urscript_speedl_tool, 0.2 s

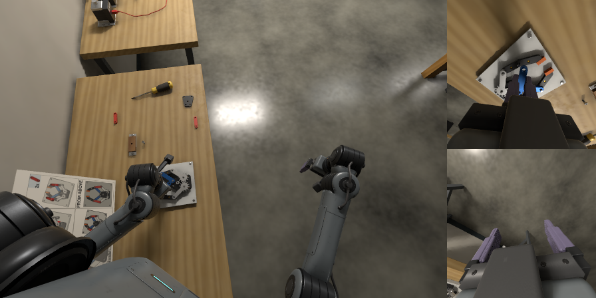R 348 766 172, 0 100 0, 85 0 -53, 94. L -224 770 125, -1 100 0, -74 -1 67, 14. Base. Camera 835, 0 94 34, 100 0 0

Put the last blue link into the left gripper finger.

speedl(in_tool([0.000, 0.000, 0.000, 0.00, 0.00, 0.00]), a=5) # right
rq_move(0) # right
speedl(in_tool([-0.006, -0.042, 0.034, 0.01, -0.01, -0.02]), a=5) # left
rq_move(236) # left
set_base([0.000, 0.000, 0.00])
